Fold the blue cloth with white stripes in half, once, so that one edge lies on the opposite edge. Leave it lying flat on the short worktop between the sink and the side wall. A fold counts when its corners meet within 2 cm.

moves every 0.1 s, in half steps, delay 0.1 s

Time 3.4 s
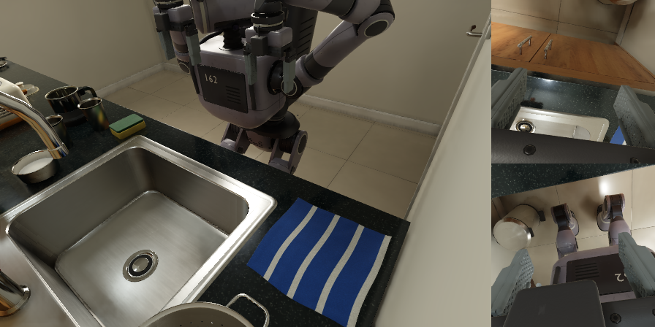C540 R450566446500600500421500561094e433536511 L508577415500600501579500439094e572547439

hold
L502500490498508498500
L506498473495518493500
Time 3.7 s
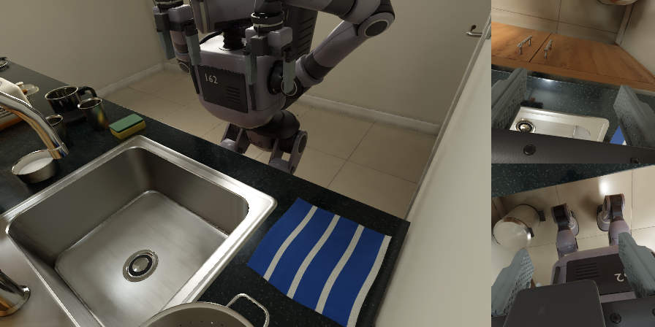C540 R450566446500600500421500562094e433536511 L508577415501600500578499437094e571547439

L514496448494534488500
L520494422492552482500
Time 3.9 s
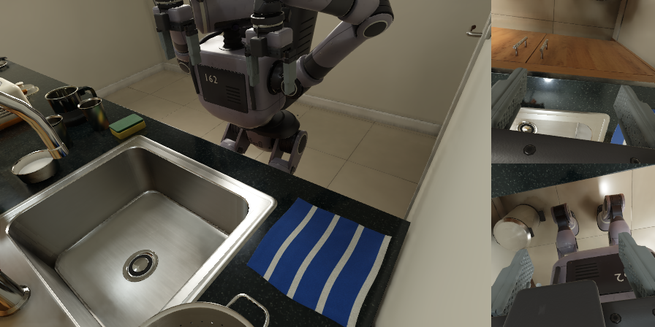C540 R450566446500600500421500562094e433536511 L510577409505600498569495428094e569547437

L523492405491564475500
L526492395492570472500
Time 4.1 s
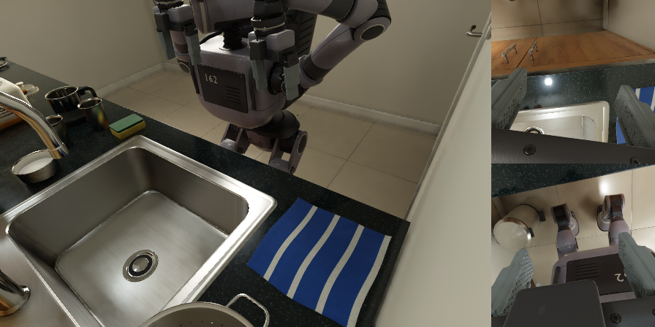C540 R450566446500600500421500562094e433536511 L512576399512599493549487414094e566547433

L527492389495572468500
L527490387498572465500
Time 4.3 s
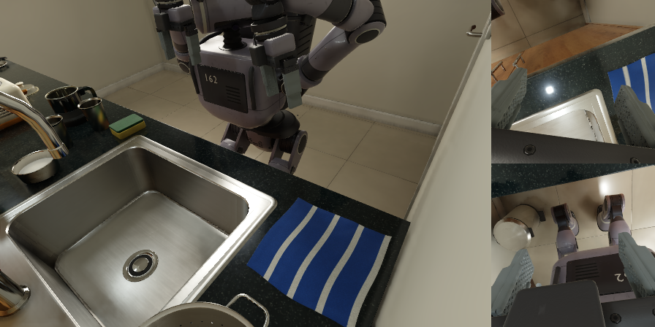C540 R450566446500600500421500562094e433536511 L516575386521597487522482404094e562548429

L527488389500572463500
L527488389503570460500
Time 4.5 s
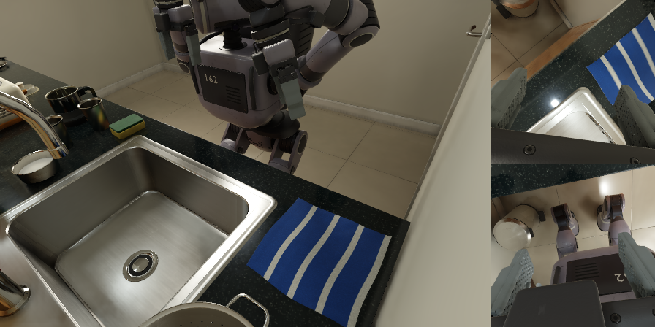C540 R450566446500600500421500562094e433536511 L519574374530594481492482402094e556548426

L526490393505564460500
L524490403506558462500
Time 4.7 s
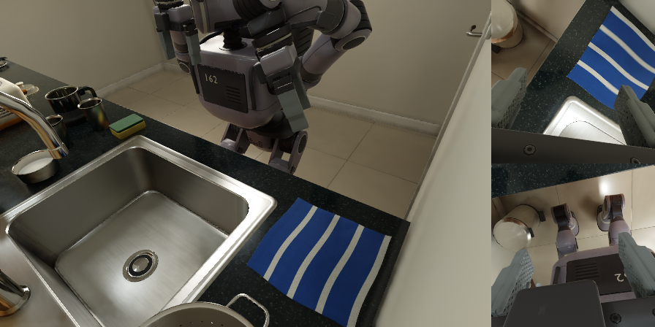C540 R450566446500600500421500562094e433536511 L522573363538589475466488407094e551548423

L520492422505546468500
L512494447503532478500
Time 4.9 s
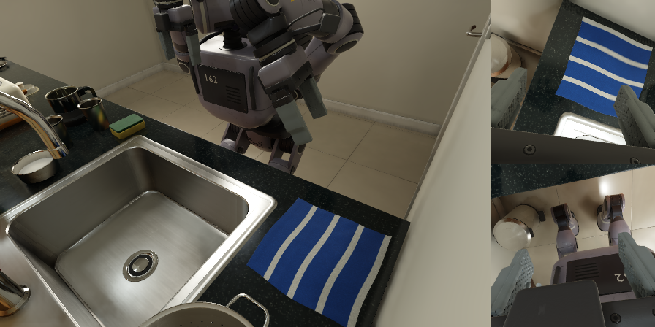C540 R450566446500600500421500562094e433536511 L525572354543585470449496414094e546549421

L507496471501518488500
hold
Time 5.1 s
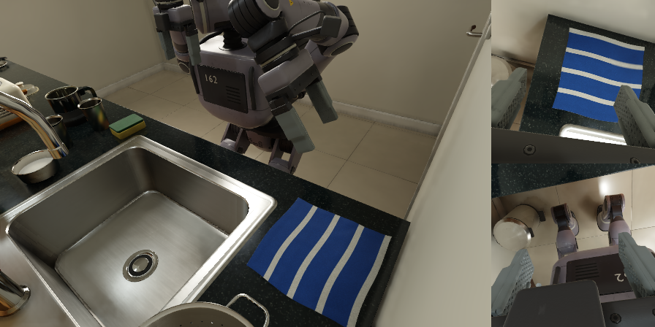C540 R450566446500600500421500562094e433536511 L525572350545583468442500418094e545550420

hold
L498500498500500500462
